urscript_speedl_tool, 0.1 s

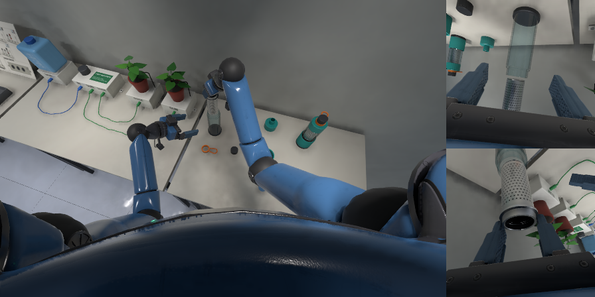R -49 553 535, -33 83 46, -81 0 -59, 48. L -153 674 455, 70 50 51, -59 0 81, 94. Base. Camera 850, 0 90 45, 100 0 0

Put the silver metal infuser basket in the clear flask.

speedl(in_tool([0.010, -0.009, 0.008, 0.00, 0.00, 0.00]), a=5) # right
rq_move(152) # right
speedl(in_tool([0.000, 0.000, 0.000, 0.00, 0.00, 0.00]), a=5) # left
rq_move(0) # left
set_base([0.000, 0.000, 0.00])
